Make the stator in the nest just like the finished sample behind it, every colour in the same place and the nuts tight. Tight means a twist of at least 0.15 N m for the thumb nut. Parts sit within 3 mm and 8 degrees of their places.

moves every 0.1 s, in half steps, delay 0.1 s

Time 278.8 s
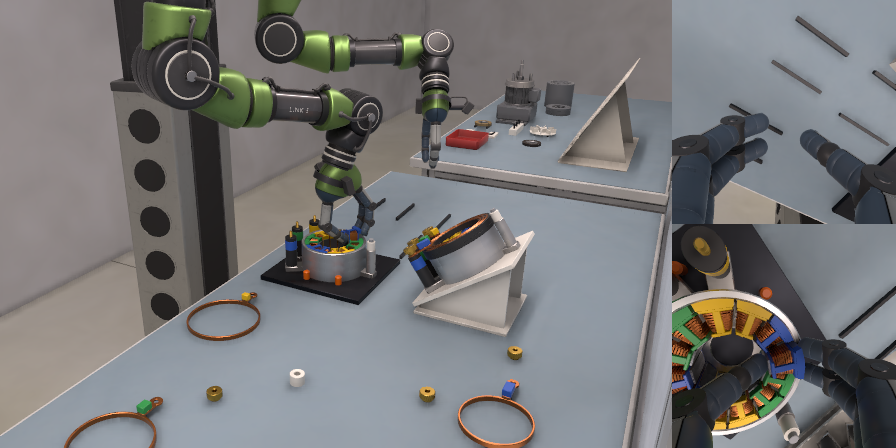C522 R511621534524596518581471550025t500478645i512520647m488520646e446537485 L557603596500600500499500400026t500522646i512479647m488479647e472538601

hold
hold
R499496498
R499492498
R499482498
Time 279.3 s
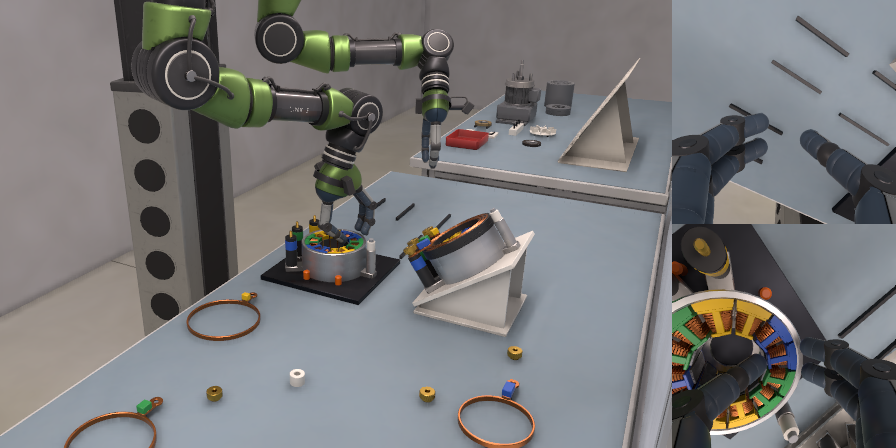C522 R511621534524596518581470550027t500477645i512521646m488521646e446537485 L557603596500600500499500400026t500522646i512479647m488479647e472538601

R501474489497496500500t500493500i500508500m500508500
R506464469497492500500t500484500i500517500m500517500
R512458442496486501500t500476501i500524500m500524501
R518458407492480503500t500473500i500527500m500527500
R518464375488476507500t500474500i500527500m500528500
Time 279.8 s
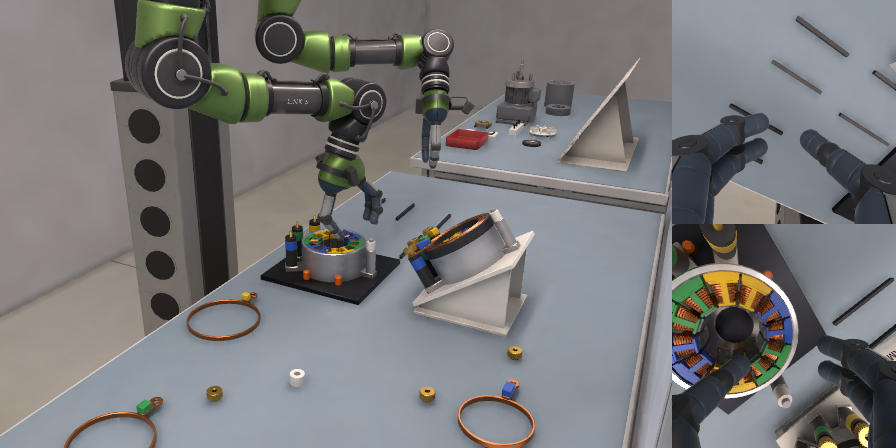C522 R513615528523596517579472555064t500458646i512540647m488540647e443537484 L557603596500600500499500400026t500522646i512479647m488479647e472538601

R518474353486476511500t500472500i500528500m500524500
R512486342484476512500t500482501i500517501m500520500
R507496336486480514500t500490500i500512499m500513499
R500506334486482514500t500495499i500505499
R495512333487484513500t500497499
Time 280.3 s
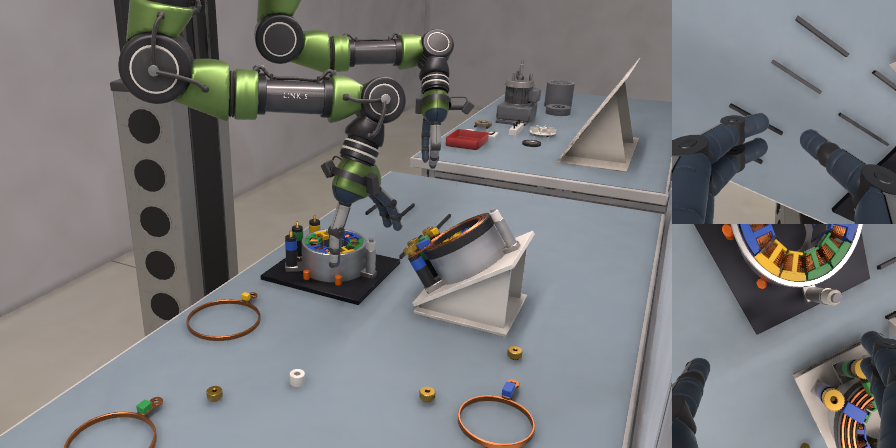C522 R516611498513598513570482569126t500428646i512572647m488573647e438536492 L557603596500600500499500400026t500522646i512479647m488479647e472538601

R489518332489482509500
R487520334491482507500
R485520333491482505500
R482520333491482505500
R482520333490480503500
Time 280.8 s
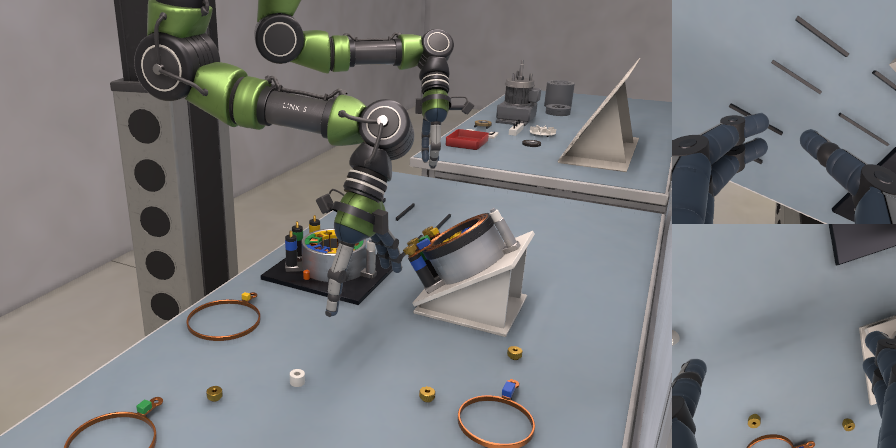C522 R515615464506599510562489578126t500425645i512574647m488574646e443537501 L557603596500600500499500400026t500522646i512479647m488479647e472538601

R479520333490480503500
R479518333490478503500
R477516334492478503500
R476514332492478503500
R475514333491476502500
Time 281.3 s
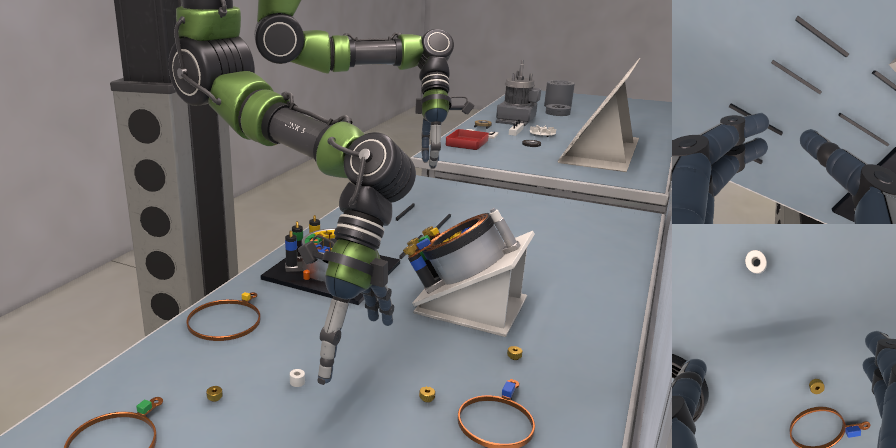C522 R511619430502600506550493586126t500425645i512574647m488574646e456539500 L557603596500600500499500400026t500522646i512479647m488479647e472538601

R473512332491476502500
R472512336491474502500
R472512346491476502500
R474514365493478501500
R479514397494484499500
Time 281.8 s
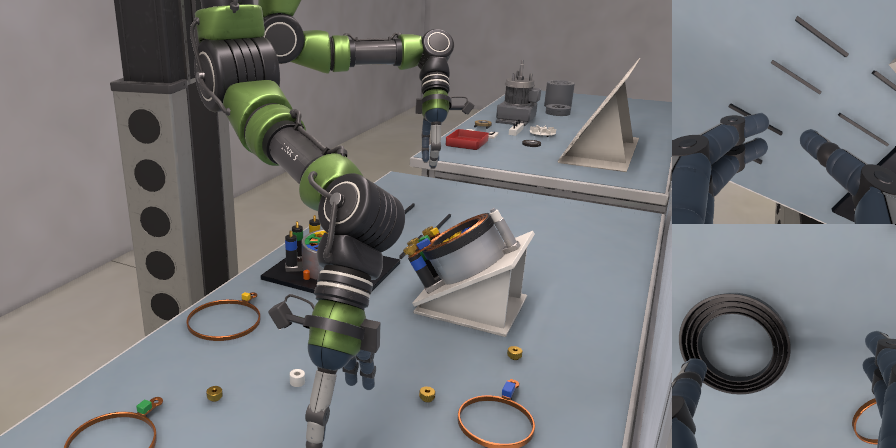C522 R506622397500600502535498594126t500425645i512574647m488574646e468538484 L557603596500600500499500400026t500522646i512479647m488479647e472538601

R486512434494490499500
R491510466
hold
hold
R500498500
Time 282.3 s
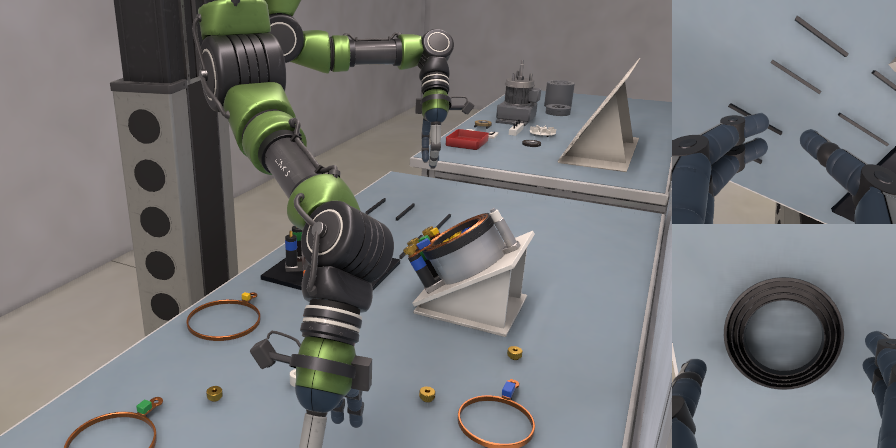C522 R503624386500600500529500596126t500425645i512574647m488574646e472536474 L557603596500600500499500400026t500522646i512479647m488479647e472538601

hold
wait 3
Rt500496498i500504498m500504498
Rt500487493i500513493m500513493
Rt500478486i500522487m500522487
Rt500477484i500524485m500524485
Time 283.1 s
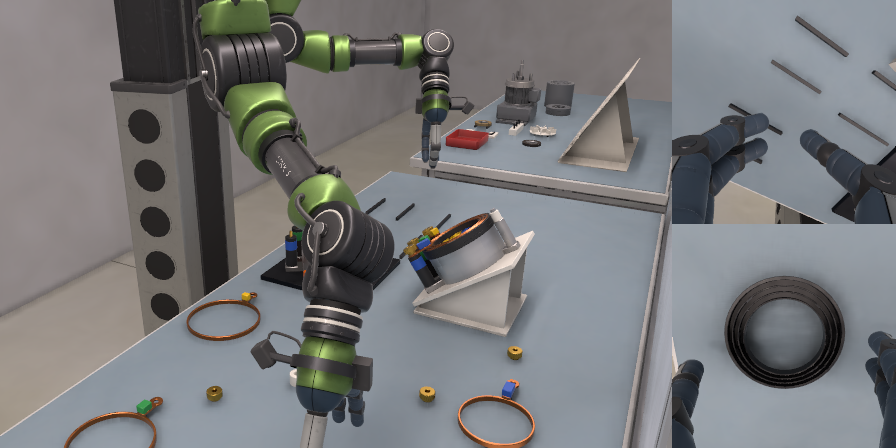C522 R503624385500600500529500596126t500421643i512578645m488578644e472536474 L557603596500600500499500400026t500522646i512479647m488479647e472538601

Rt500484488i500517488m500517488
Rm500509493
Rt500497497
hold
R498500501500498500500t500503502i500497502m500497502
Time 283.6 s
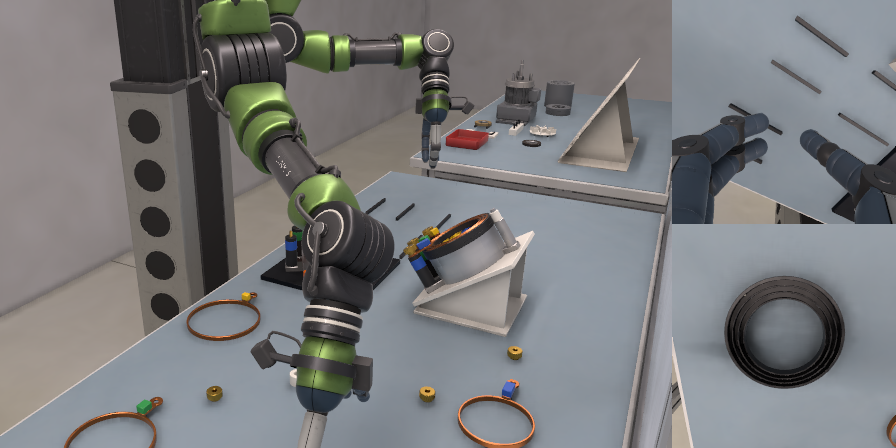C522 R504624385500600500529500596126t500398627i512602629m488602629e472536474 L557603596500600500499500400026t500522646i512479647m488479647e472538601

R497514502t500512508i500487508m500487508
R495530504t500513509m500487508
R495540504t500512508i500488507m500488507
R497540502t500511508i500490507m500490507
R498538501t500504503i500495504m500495504
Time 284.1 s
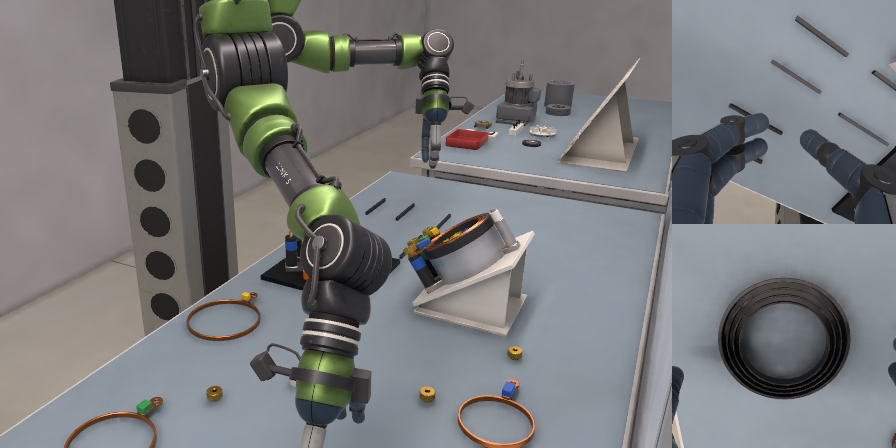C522 R503629386500600500528500596126t500412637i512588638m488588638e473535472 L557603596500600500499500400026t500522646i512479647m488479647e472538601

R498538501t500504503i500496503m500496503
R498530501t500503501
R500524503t500510504i500493503m500493503
R500514503t500503501i500497501m500497501
Rt500508503i500492503m500493503
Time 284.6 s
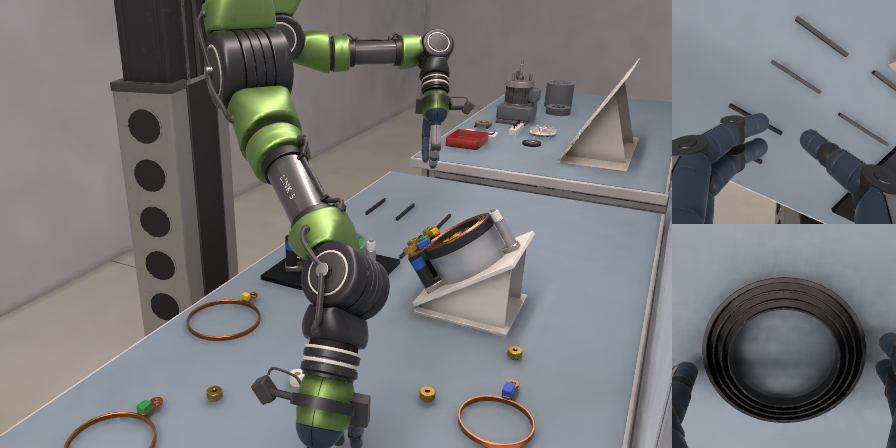C522 R503636386500600500528500596126t500421642i512581642m488581642e475534468 L557603596500600500499500400026t500522646i512479647m488479647e472538601

Rt500496499i500501500m500501500
Rt500506502i500501500m500501500
Rt500510502i500500501m500499501
Rt500510502i500497502m500497502
Rt500502501
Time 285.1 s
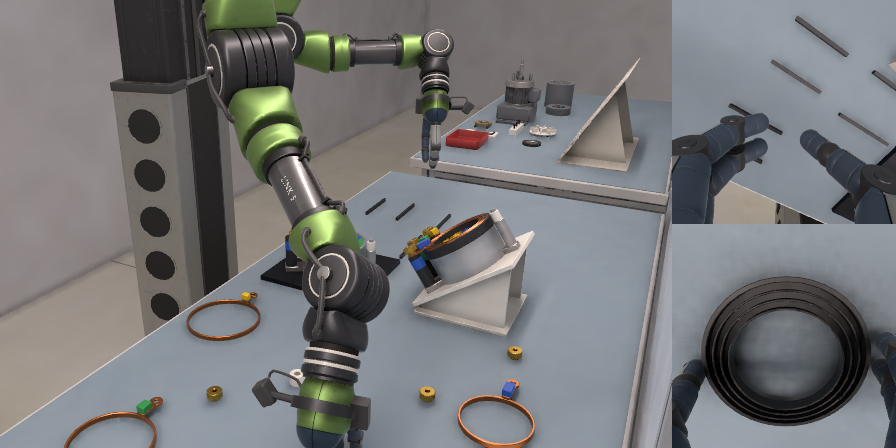C522 R503637386500600500528500596126t500429645i512579644m488579644e475533467 L557603596500600500499500400026t500522646i512479647m488479647e472538601

Ri500496502m500497502
Rt500500501i500501500m500501500
Rt500511502i500495502m500495502
Rt500521503i500488504m500488504
Rt500527503i500481506m500481506
Rm500481506
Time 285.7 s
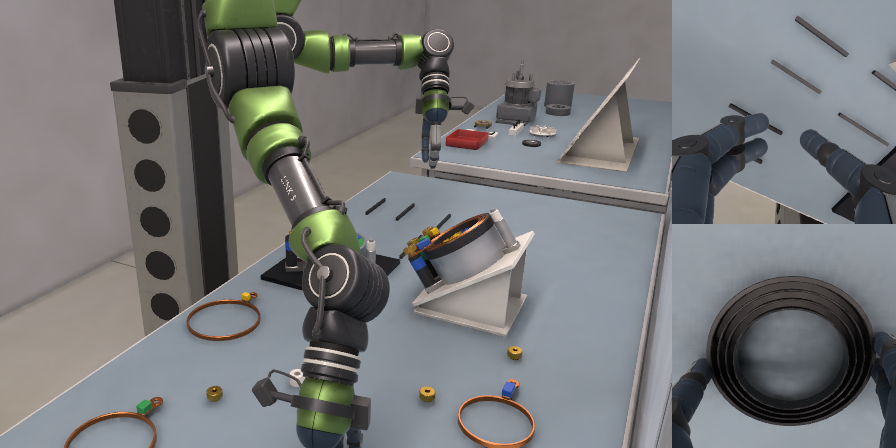C522 R503637386500600500528500596126t500434646i512577645m488577645e475533467 L557603596500600500499500400026t500522646i512479647m488479647e472538601

Rt500524502i500479506m500479506
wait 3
R498494501
R497488500
R498476501
R498464504500504500500
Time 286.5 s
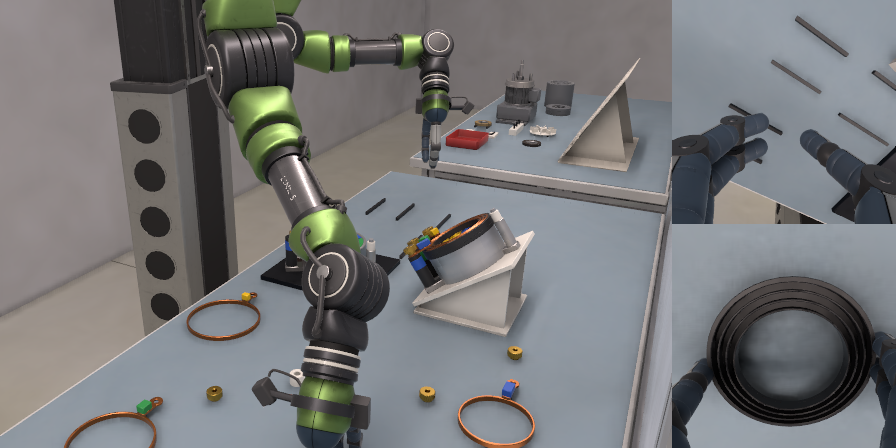C522 R503636386500600500528500596124t500435645i512576645m488576645e475533467 L557603596500600500499500400026t500522646i512479647m488479647e472538601

R502456519500512497500
R504456540501524494500
R509464572501544492500
R513472597500562487500
R514480617499576486500
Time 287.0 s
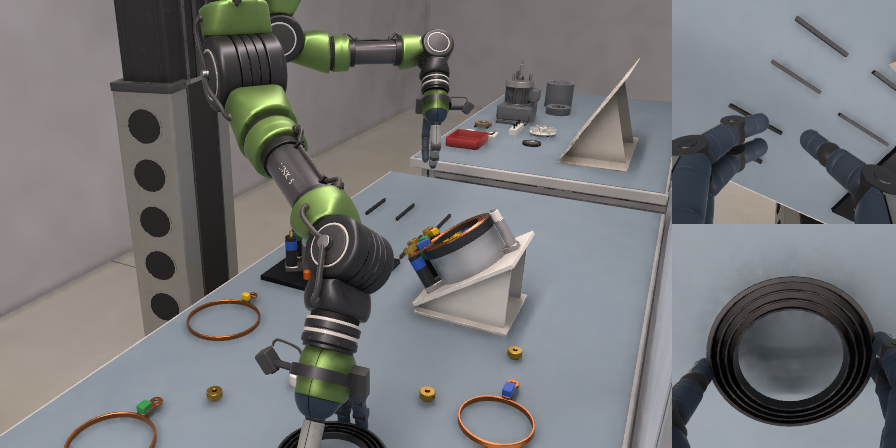C522 R504629391503600500540499592124t500435645i512576645m488576645e472536476 L557603596500600500499500400026t500522646i512479647m488479647e472538601

R514484627498584484500
R515486631498588484500
R515486634498590484500
R513484635499590486500
R513484635500590484500
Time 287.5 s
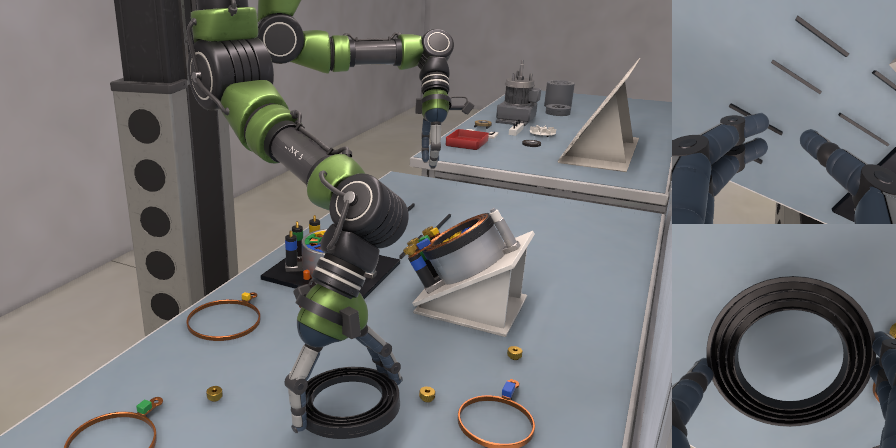C522 R508625416512599493583493555124t500435645i512576645m488576645e464539492 L557603596500600500499500400026t500522646i512479647m488479647e472538601

R512482634500588484500
R511482632500586484500
R508480629500582487500
R507478627501578489500
R506476623503576490500
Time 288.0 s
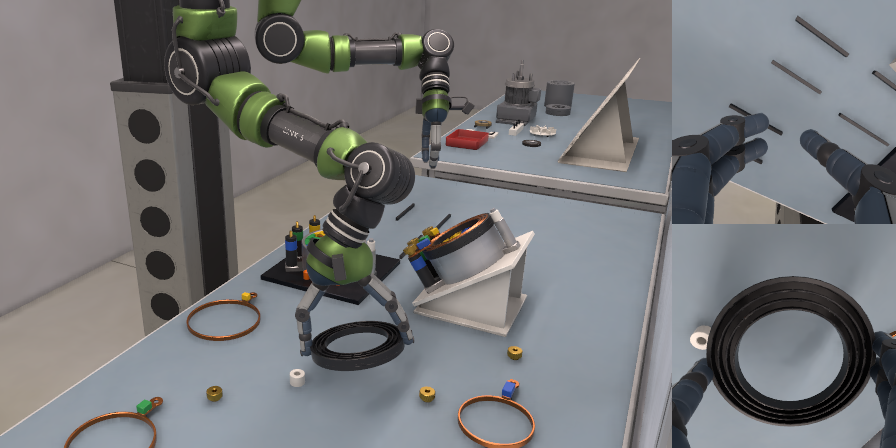C522 R511622443516597482599483496124t500435645i512576645m488576645e453539501 L557603596500600500499500400026t500522646i512479647m488479647e472538601

R507474617504572489500t500525503i500481506m500481506
R506472613504570489500
R506470610504568492500
R506466610505566496500
R506462610506564498500
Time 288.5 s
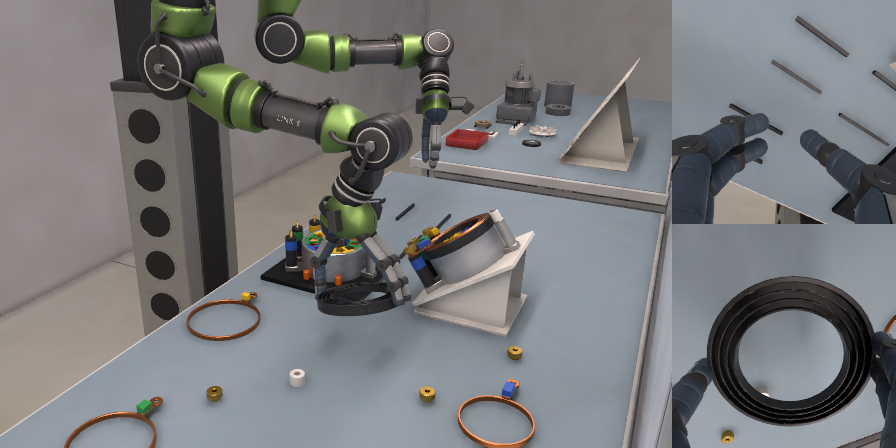C522 R512616467511596475582477448124t500435645i512576645m488576645e443537503 L557603596500600500499500400026t500522646i512479647m488479647e472538601

R504460614508562501500
R504458620510560503500
R501464630512560506500
R497472641515560503500
R486488646520562499500
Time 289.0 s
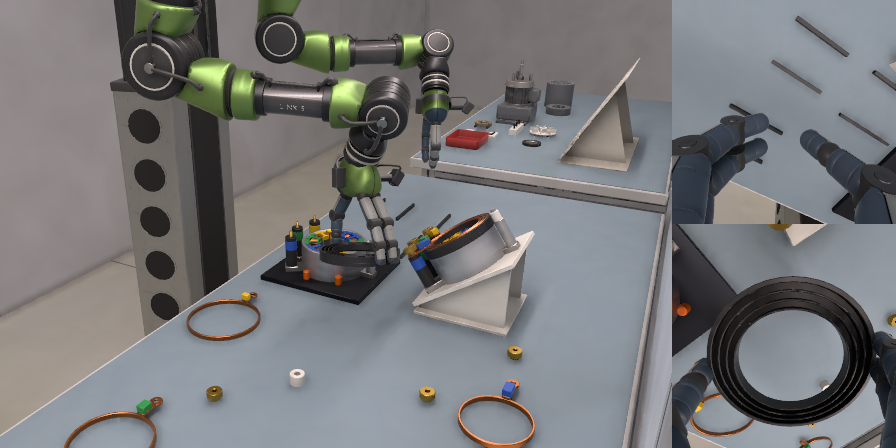C522 R513608490499597476552480417124t500435645i512576645m488576645e438536498 L557603596500600500499500400026t500522646i512479647m488479647e472538601

R474500651522566495500
R460510642524566488500
R451516628526564484500
R453524599524556486500
R461526570521544488500
